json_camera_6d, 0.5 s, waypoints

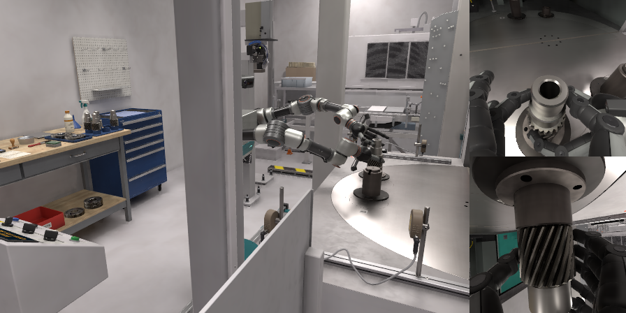R 712 13 1784, 80 25 54, -50 -23 84, 65, tips 0 -43 145, 23 39 147, 0 40 146, -23 37 147. L 711 -68 1766, 56 62 -55, -78 18 -60, 39, tips 0 30 145, 23 -78 145, 0 -26 147, -23 -77 145. Base. Camera 608, -2 -96 -27
{"right": {"position": [0.712, 0.013, 1.784], "rotation": [-0.338, 0.939, 0.058, -0.497, -0.230, 0.837], "gripper": 0.065, "thumb": [0.000, -0.043, 0.145], "index": [0.023, 0.039, 0.147], "middle": [0.000, 0.040, 0.146], "ring": [-0.023, 0.037, 0.147]}, "left": {"position": [0.711, -0.068, 1.766], "rotation": [0.268, -0.767, -0.583, -0.781, 0.182, -0.598], "gripper": 0.039, "thumb": [0.000, 0.030, 0.145], "index": [0.023, -0.078, 0.145], "middle": [0.000, -0.026, 0.147], "ring": [-0.023, -0.077, 0.145]}, "base": [0.000, 0.000, 0.000]}

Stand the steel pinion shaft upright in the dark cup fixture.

{"right": {"position": [0.710, 0.012, 1.783], "rotation": [-0.334, 0.941, 0.058, -0.496, -0.227, 0.838], "gripper": 0.050, "thumb": [0.000, -0.018, 0.140], "index": [0.023, 0.023, 0.144], "middle": [0.000, 0.025, 0.144], "ring": [-0.023, 0.023, 0.145]}, "left": {"position": [0.710, -0.069, 1.767], "rotation": [0.266, -0.769, -0.582, -0.780, 0.183, -0.598], "gripper": 0.024, "thumb": [0.000, 0.007, 0.137], "index": [0.023, -0.078, 0.145], "middle": [0.000, 0.010, 0.131], "ring": [-0.023, -0.077, 0.145]}, "base": [0.000, 0.000, 0.000]}
